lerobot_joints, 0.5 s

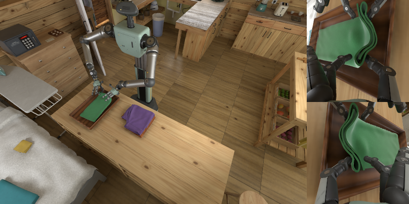R joints 48 63 -96 103 -10 -5 97, 483 -195 62, 40 56 -73, 86 6 51, 29, tips 0 -24 145, 23 98 133, 0 22 146, -23 102 130. L joints 55 27 -108 100 -4 -40 117, 476 -70 63, 47 -50 -73, -86 -6 -51, 29, tips 0 24 145, 23 -102 130, 0 -22 146, -23 -101 130. Torso joints 898. Base. Camera 1117 832 1312, -53 -29 -80, -50 87 2
{"right_j1.pos": 47.9, "right_j2.pos": 62.6, "right_j3.pos": -96.1, "right_j4.pos": 102.9, "right_j5.pos": -9.7, "right_j6.pos": -5.0, "right_j7.pos": 96.6, "right_grip.pos": 23, "right_thumb_x.pos": 0.0, "right_thumb_y.pos": -23.9, "right_thumb_z.pos": 144.7, "right_index_x.pos": 23.0, "right_index_y.pos": 98.5, "right_index_z.pos": 132.9, "right_middle_x.pos": 0.0, "right_middle_y.pos": 22.4, "right_middle_z.pos": 146.0, "right_ring_x.pos": -23.0, "right_ring_y.pos": 101.9, "right_ring_z.pos": 129.5, "left_j1.pos": 54.8, "left_j2.pos": 26.7, "left_j3.pos": -108.0, "left_j4.pos": 100.2, "left_j5.pos": -4.1, "left_j6.pos": -39.9, "left_j7.pos": 117.1, "left_grip.pos": 23, "left_thumb_x.pos": 0.0, "left_thumb_y.pos": 24.4, "left_thumb_z.pos": 144.6, "left_index_x.pos": 23.0, "left_index_y.pos": -102.3, "left_index_z.pos": 129.5, "left_middle_x.pos": 0.0, "left_middle_y.pos": -22.1, "left_middle_z.pos": 146.2, "left_ring_x.pos": -23.0, "left_ring_y.pos": -101.3, "left_ring_z.pos": 129.8, "t1.pos": 898.1, "forward.pos": 0.0, "left.pos": 0.0, "turn_left.pos": 0.0}

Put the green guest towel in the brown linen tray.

{"right_j1.pos": 47.8, "right_j2.pos": 62.6, "right_j3.pos": -96.1, "right_j4.pos": 102.9, "right_j5.pos": -9.6, "right_j6.pos": -5.0, "right_j7.pos": 96.6, "right_grip.pos": 21, "right_thumb_x.pos": 0.0, "right_thumb_y.pos": -22.8, "right_thumb_z.pos": 144.9, "right_index_x.pos": 23.0, "right_index_y.pos": 101.8, "right_index_z.pos": 129.4, "right_middle_x.pos": 0.0, "right_middle_y.pos": 21.4, "right_middle_z.pos": 146.4, "right_ring_x.pos": -23.0, "right_ring_y.pos": 102.0, "right_ring_z.pos": 129.3, "left_j1.pos": 54.8, "left_j2.pos": 26.6, "left_j3.pos": -108.0, "left_j4.pos": 100.2, "left_j5.pos": -4.1, "left_j6.pos": -39.9, "left_j7.pos": 117.1, "left_grip.pos": 21, "left_thumb_x.pos": 0.0, "left_thumb_y.pos": 22.5, "left_thumb_z.pos": 144.6, "left_index_x.pos": 23.0, "left_index_y.pos": -103.0, "left_index_z.pos": 129.1, "left_middle_x.pos": 0.0, "left_middle_y.pos": -21.8, "left_middle_z.pos": 146.4, "left_ring_x.pos": -23.0, "left_ring_y.pos": -101.7, "left_ring_z.pos": 130.2, "t1.pos": 898.1, "forward.pos": 0.0, "left.pos": 0.0, "turn_left.pos": 0.0}
